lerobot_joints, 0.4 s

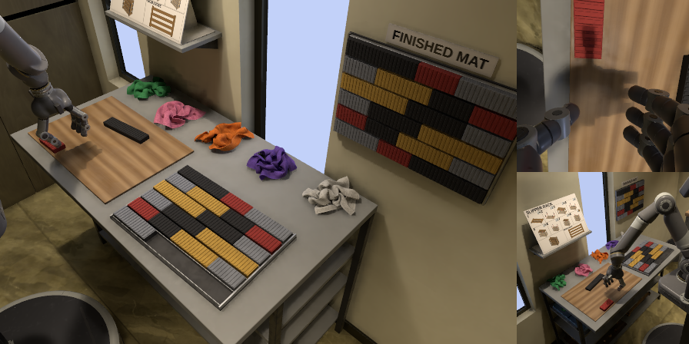R joints -28 23 21 124 -34 35 43, 394 325 103, 13 3 -99, 95 28 13, 60, tips 0 -43 176, 30 41 178, 0 41 178, -30 40 178. Torso joints 729. Base. Camera 292 -976 955, 42 62 -66, 83 -55 1
{"j1.pos": -28.0, "j2.pos": 23.2, "j3.pos": 21.0, "j4.pos": 123.9, "j5.pos": -34.0, "j6.pos": 34.9, "j7.pos": 43.2, "grip.pos": 39, "thumb_x.pos": 0.0, "thumb_y.pos": -42.5, "thumb_z.pos": 175.9, "index_x.pos": 30.3, "index_y.pos": 40.5, "index_z.pos": 178.1, "middle_x.pos": 0.0, "middle_y.pos": 40.9, "middle_z.pos": 178.3, "ring_x.pos": -30.3, "ring_y.pos": 40.4, "ring_z.pos": 177.9, "t1.pos": 729.5, "forward.pos": 0.0, "left.pos": 0.0, "turn_left.pos": 0.0}

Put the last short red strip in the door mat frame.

{"j1.pos": -37.9, "j2.pos": 29.5, "j3.pos": 21.2, "j4.pos": 115.8, "j5.pos": -35.1, "j6.pos": 39.7, "j7.pos": 50.4, "grip.pos": 39, "thumb_x.pos": 0.0, "thumb_y.pos": -42.4, "thumb_z.pos": 176.2, "index_x.pos": 30.3, "index_y.pos": 40.6, "index_z.pos": 178.2, "middle_x.pos": 0.0, "middle_y.pos": 41.4, "middle_z.pos": 178.4, "ring_x.pos": -30.3, "ring_y.pos": 40.3, "ring_z.pos": 177.9, "t1.pos": 729.4, "forward.pos": 0.0, "left.pos": 0.0, "turn_left.pos": 0.0}
